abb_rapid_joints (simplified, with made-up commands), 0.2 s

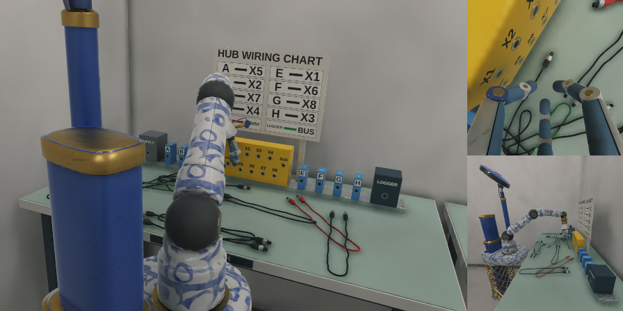R joints -27 49 13 54 -26 78 -155, 605 279 105, 17 -20 -96, -95 -30 -11, 29, tips 0 -22 146, 19 11 147, -19 11 147. Torso joints 472. Base. Camera -481 -431 545, 80 51 -31, 55 -83 6
MoveAbsJ [-27.3,48.8,13.1,53.8,-25.8,78.0,-155.2], v10, fine, tool0;
g_MoveTo 28.5;
Set_thumb [0.0,-22.5,146.4];
Set_index [19.0,11.2,146.6];
Set_middle [-19.5,10.9,147.1];
Set_torso [472.0];
Set_base [0.0,0.0,0.0];

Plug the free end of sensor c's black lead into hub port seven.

MoveAbsJ [-27.1,49.1,13.1,55.2,-26.1,76.6,-155.2], v60, fine, tool0;
Set_thumb [0.0,-22.3,146.4];
Set_index [18.9,11.4,147.1];
Set_middle [-19.9,11.7,146.8];
Set_base [0.2,0.0,0.0];
